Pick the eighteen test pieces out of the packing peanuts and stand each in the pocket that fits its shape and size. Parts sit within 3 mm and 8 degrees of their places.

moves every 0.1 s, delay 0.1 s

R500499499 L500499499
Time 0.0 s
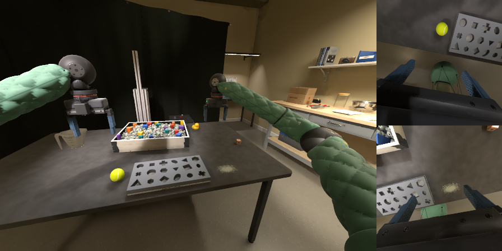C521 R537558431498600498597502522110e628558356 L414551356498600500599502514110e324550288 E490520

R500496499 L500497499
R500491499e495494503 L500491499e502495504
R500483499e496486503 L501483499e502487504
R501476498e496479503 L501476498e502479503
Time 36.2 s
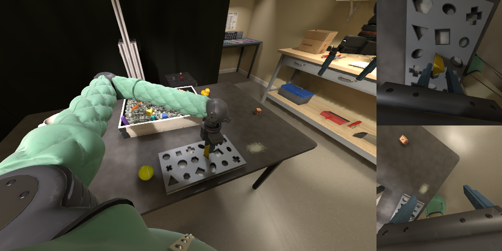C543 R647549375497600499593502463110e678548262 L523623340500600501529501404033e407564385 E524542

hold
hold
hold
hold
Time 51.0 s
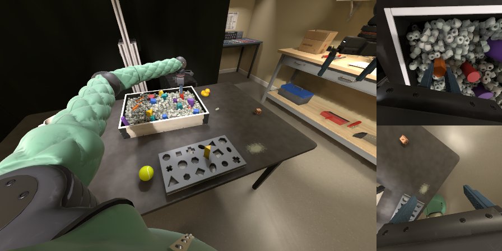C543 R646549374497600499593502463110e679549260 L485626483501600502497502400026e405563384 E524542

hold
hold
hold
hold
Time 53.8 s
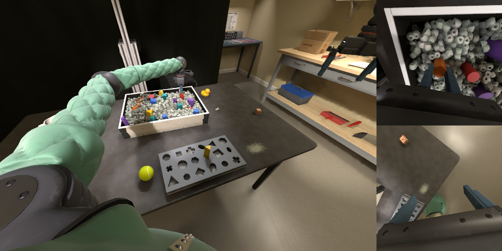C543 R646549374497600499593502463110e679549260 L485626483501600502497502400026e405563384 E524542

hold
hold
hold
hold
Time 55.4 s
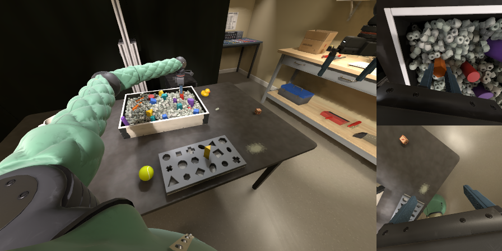C543 R646549374497600499593502463110e679549260 L485626483501600502497502400026e405563384 E524542

hold
hold
hold
hold
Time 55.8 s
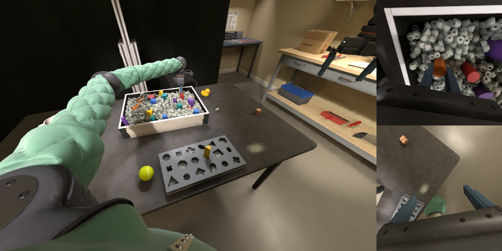C543 R646549374497600499593502463110e679549260 L485626483501600502497502400026e405563384 E524542

hold
hold
hold
hold
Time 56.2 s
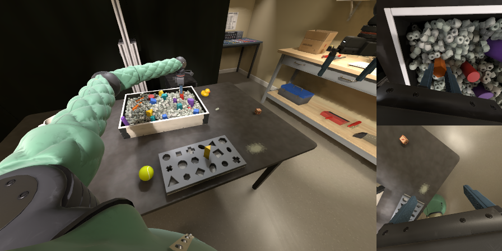C543 R646549374497600499593502463110e679549260 L485626483501600502497502400026e405563384 E524542

hold
hold
L500497499
L501491499e514497505
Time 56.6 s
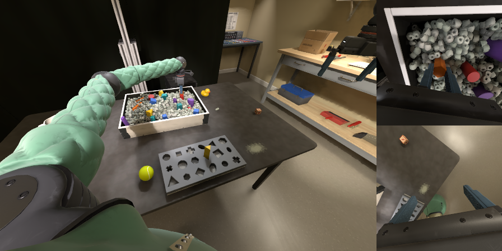C543 R646549374497600499593502463110e679549260 L485626483501600502497502400026e405563384 E524542

L501483499
L501473499
L500467498
L501462498
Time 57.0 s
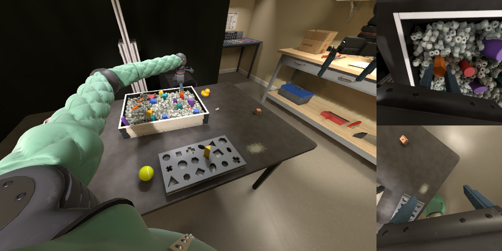C543 R646550374497600499593502463110e679549260 L486619483501600502497502400026e405560384 E524542

L500460498
Re497502506 L500456497e513484504
L500455493e511482504
L506462478
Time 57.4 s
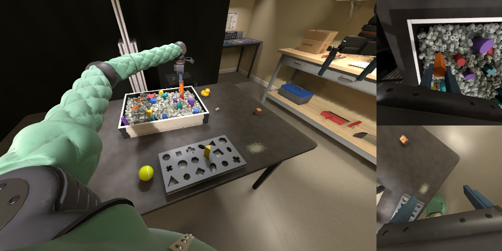C543 R646548374497600499593502463110e679547260 L486601482501600502497502400026e405552384 E524542

L512474463
L516487452
L517494450499500500500
L517499450e492501497
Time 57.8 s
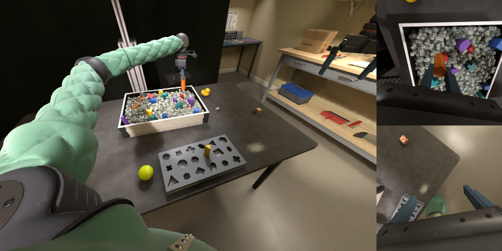C543 R646548374497600499593502463110e679547260 L490592467500600503497503400026e399548382 E524542

L516500454e496502499
Re497505508 L512499466e500503500
L509500477
L505500488
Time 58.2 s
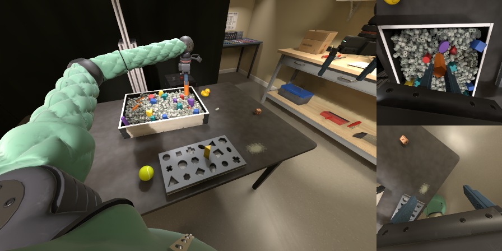C543 R647549375497600499593502463110e679548261 L496593451500600502497502400026e393549380 E524542

hold
hold
hold
hold
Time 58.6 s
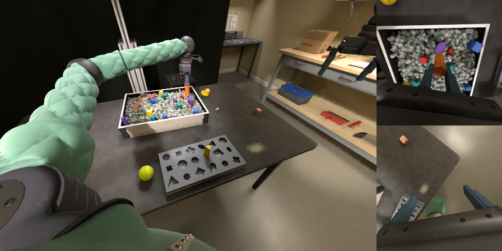C543 R647549375497600499593502463110e679548261 L497593449500600502497502400026e392549380 E524542

hold
hold
hold
hold
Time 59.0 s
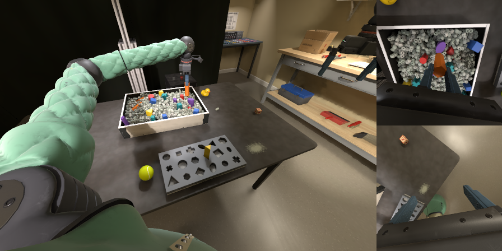C543 R647549375497600499593502463110e679548261 L497593449500600502497502400026e392549380 E524542

B496504500
B488513500
B478524499
B469533499
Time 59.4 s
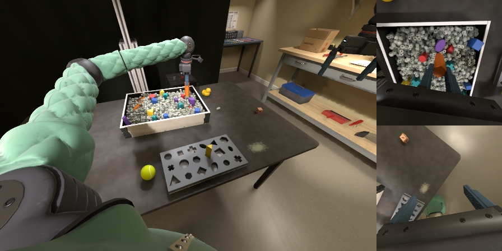C543 R646550374496600499593503463110e678548261 L496593449500600501497501400026e391549379 E524542

B462539500
B458544500
B458545500
B462541500
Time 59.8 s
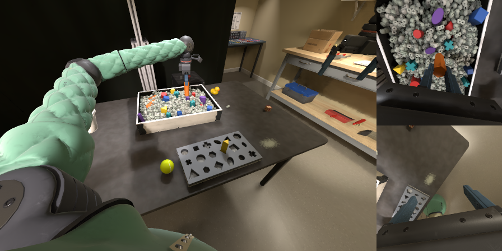C543 R646548374498600500593502463110e682548262 L497592449501600502497502400026e395549381 E524542

B466537500
B474528500
B483518500
hold
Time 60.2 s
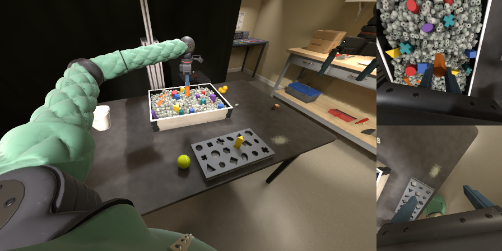C543 R647549375497600499593502463110e681549262 L498593450501600502497502400026e395549381 E524542

hold
hold
hold
hold
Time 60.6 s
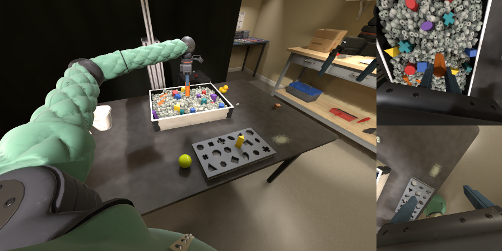C543 R647550375497600499593503463110e678549261 L497593450500600501497501400026e392549380 E524542

hold
hold
hold
hold
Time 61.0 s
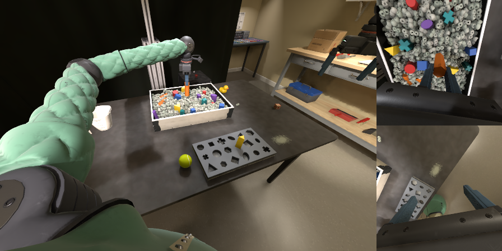C543 R647549375497600499593502463110e679548261 L497593450501600502497502400026e392549380 E524542

hold
hold
hold
hold
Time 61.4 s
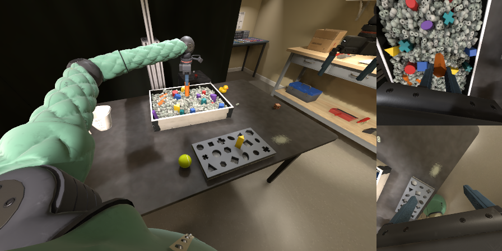C543 R646549375497600499593502463110e678548261 L497593449500600502497502400026e392549380 E524542

hold
hold
hold
hold
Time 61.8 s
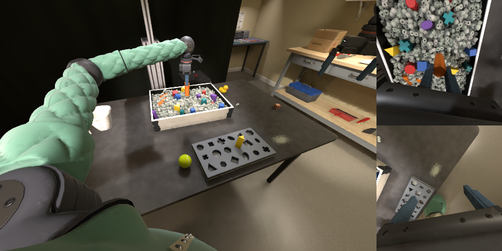C543 R647549375497600499593502463110e679548261 L497593449500600502497502400026e392549380 E524542

hold
hold
hold
hold
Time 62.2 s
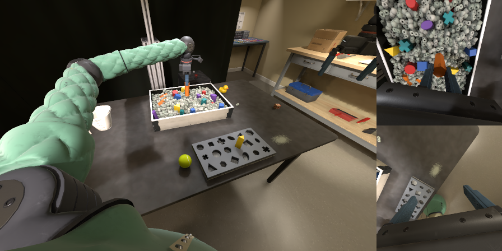C543 R647549375497600499593502463110e679548261 L497593449500600502497502400026e392549380 E524542

hold
hold
hold
hold
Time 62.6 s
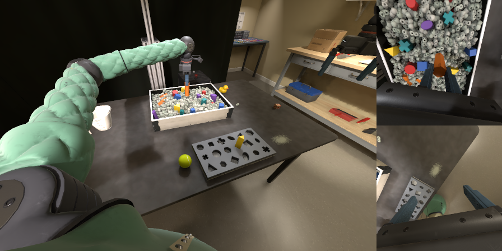C543 R647549375497600499593502463110e679548261 L497593449500600502497502400026e392549380 E524542

hold
hold
hold
hold
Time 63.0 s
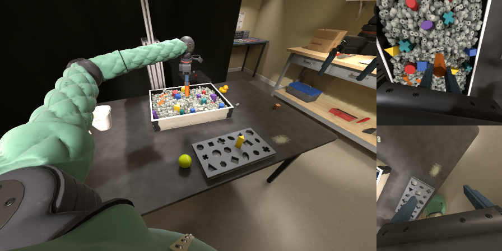C543 R647549375497600499593502463110e679548261 L497593449500600502497502400026e392549380 E524542

hold
hold
hold
hold
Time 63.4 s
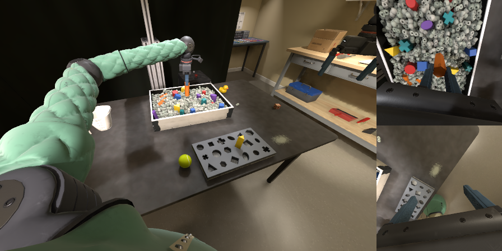C543 R647549375497600499593502463110e679548261 L497593449500600502497502400026e392549380 E524542

hold
hold
hold
hold
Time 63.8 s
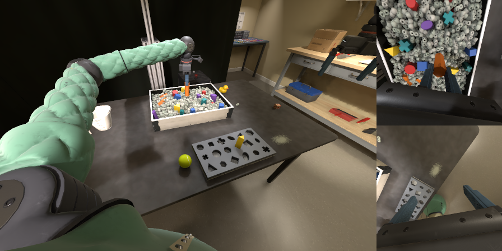C543 R647549375497600499593502463110e679548261 L497593449500600502497502400026e392549380 E524542

hold
hold
hold
hold
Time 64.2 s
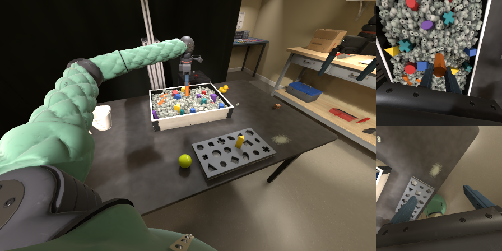C543 R647549375497600499593502463110e679548261 L497593449500600502497502400026e392549380 E524542

hold
hold
hold
hold
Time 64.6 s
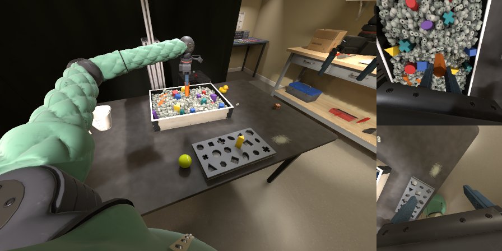C543 R647549375497600499593502463110e679548261 L497593449500600502497502400026e392549380 E524542

hold
hold
hold
hold
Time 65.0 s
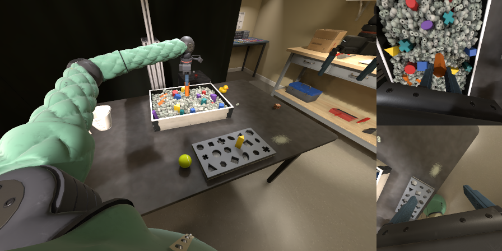C543 R647549375497600499593502463110e679548261 L497593449500600502497502400026e392549380 E524542

hold
hold
hold
hold
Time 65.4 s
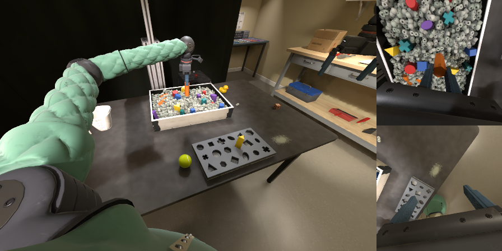C543 R647549375497600499593502463110e679548261 L497593449500600502497502400026e392549380 E524542

hold
hold
hold
hold
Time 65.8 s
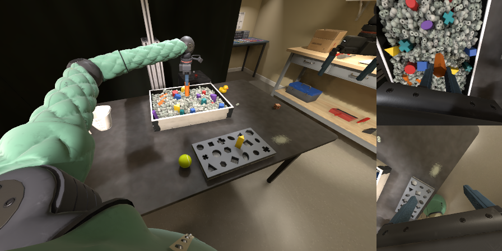C543 R647549375497600499593502463110e679548261 L497593449500600502497502400026e392549380 E524542

hold
hold
hold
hold
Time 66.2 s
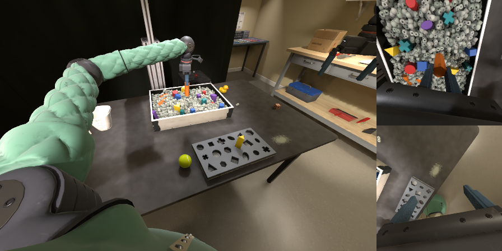C543 R647549375497600499593502463110e679548261 L497593449500600502497502400026e392549380 E524542

hold
hold
hold
hold
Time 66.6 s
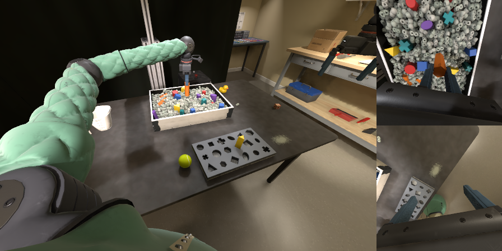C543 R647549375497600499593502463110e679548261 L497593449500600502497502400026e392549380 E524542

hold
hold
hold
hold
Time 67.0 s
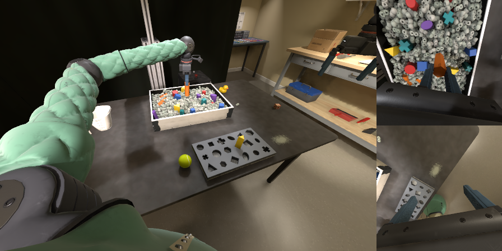C543 R647549375497600499593502463110e679548261 L497593449500600502497502400026e392549380 E524542

hold
hold
hold
hold
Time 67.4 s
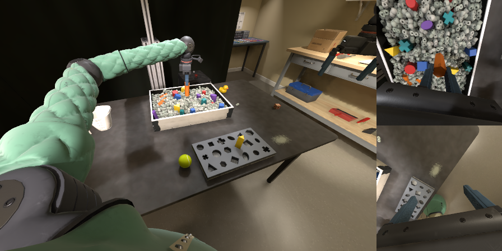C543 R647549375497600499593502463110e679548261 L497593449500600502497502400026e392549380 E524542

hold
hold
hold
hold
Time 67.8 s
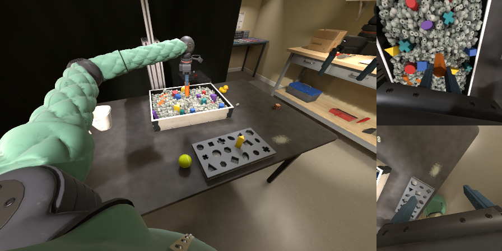C543 R647549375497600499593502463110e679548261 L497593449500600502497502400026e392549380 E524542

hold
hold
hold
hold
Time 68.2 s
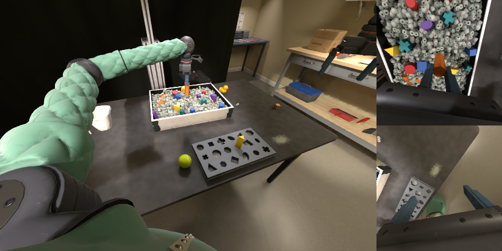C543 R647549375497600499593502463110e679548261 L497593449500600502497502400026e392549380 E524542

hold
hold
hold
hold
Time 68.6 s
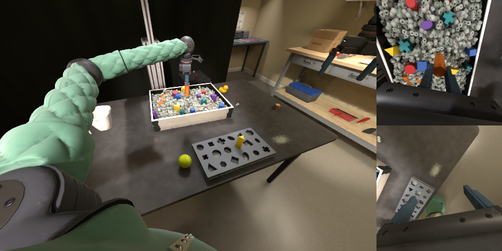C543 R647549375497600499593502463110e679548261 L497593449500600502497502400026e392549380 E524542

hold
hold
hold
hold
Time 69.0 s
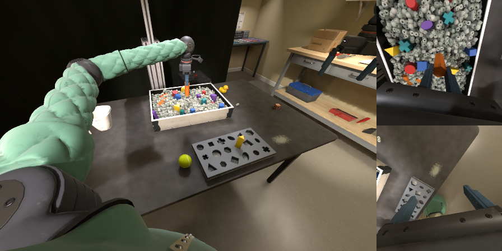C543 R647549375497600499593502463110e679548261 L497593449500600502497502400026e392549380 E524542

hold
hold
hold
hold
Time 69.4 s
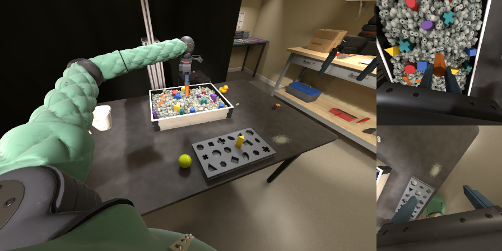C543 R647549375497600499593502463110e679548261 L497593449500600502497502400026e392549380 E524542

hold
hold
hold
hold
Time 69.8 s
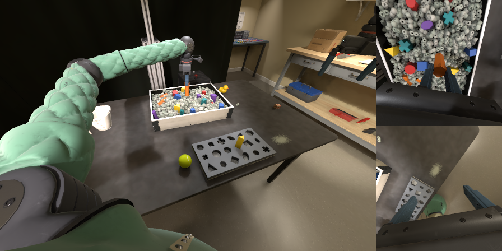C543 R647549375497600499593502463110e679548261 L497593449500600502497502400026e392549380 E524542

hold
hold
L502499491
L505499482
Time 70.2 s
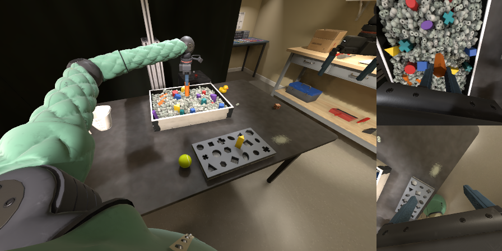C543 R647549375497600499593502463110e679548261 L497593449500600502497502400026e392549380 E524542

L509500473
L512501467
L514502461500501500500
L516502457e502503501
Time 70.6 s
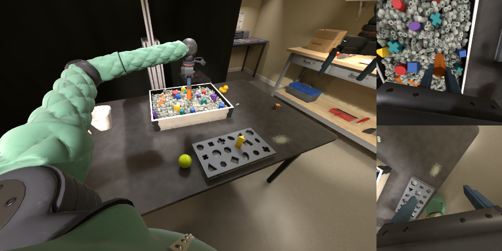C543 R647549375497600499593502463110e679548261 L501594438500600502497502400026e390550379 E524542

L518502452499502500500e504503502
L520502448499503500500e506503503
L521502446499503500500e509502504
L521501445500503500500
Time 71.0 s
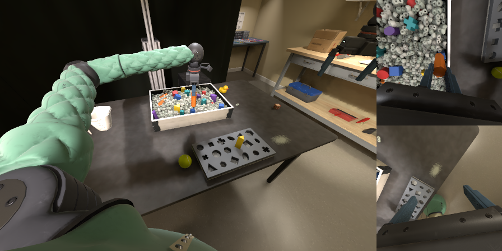C543 R647549375497600499593502463110e679549261 L508596418501600502494502400026e389551379 E524542

L520502446500503500500
L521501447499504500500
L520503446499504500500
L519503448499503500500
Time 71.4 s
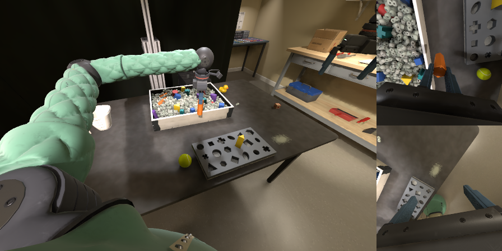C543 R647548375497600499593502463110e678548261 L517596396501600502489502401026e392550380 E524542

L519503447500503500500e521501509
L519502447500503500500e523500509
L519503444500503500500e526501509
Re497506507 L518506444499503500500e528506510
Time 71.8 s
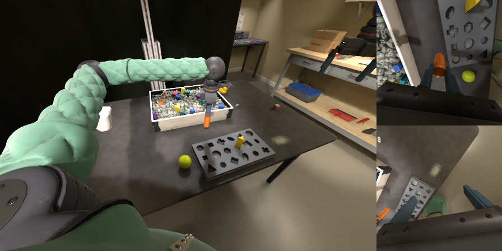C543 R647549375497600499593502463110e679548261 L525599374501600502485503401026e399550383 E524542

L519504446499503500500e532504510
Re498498505 L519503446499503499500
L519510446
L521508448500502500500
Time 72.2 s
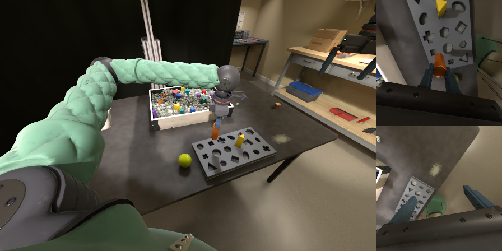C543 R647549375497600499593502463110e678549262 L532601352501600502481502402026e411550386 E524542

L519516450
L516517456
L511520468
L506521482
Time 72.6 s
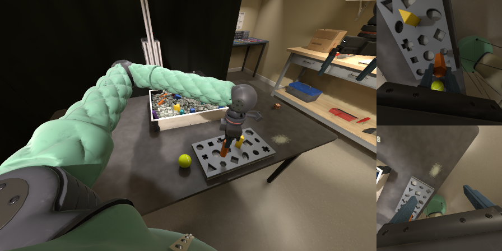C543 R647549375497600499593503463110e678549262 L540608333500600502479502402026e428553390 E524542

L501520491
L499515497
L499509499
hold
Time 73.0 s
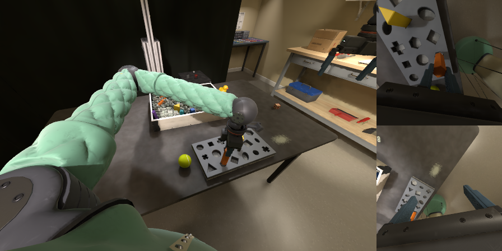C543 R646549375497600499593502463110e678549262 L541616330500600502479502402026e433559390 E524542

hold
hold
hold
hold
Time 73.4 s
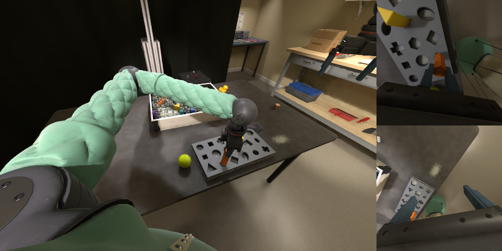C543 R646549375497600499593503463110e678549262 L541617330500600502479502402026e433559390 E524542

L497499500
L496499501
hold
hold
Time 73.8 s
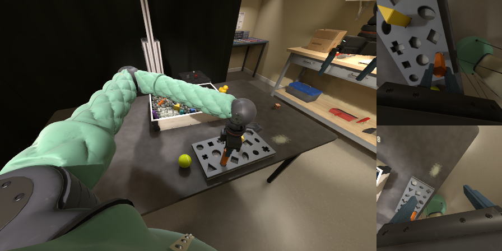C543 R646549375497600499593502463110e678549262 L540617330500600502479502402026e432559390 E524542

hold
hold
hold
hold
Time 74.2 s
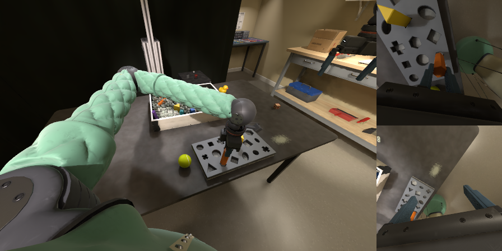C543 R646549375497600499593502463110e678549262 L540617330500600502479502402026e432559390 E524542

hold
hold
hold
hold
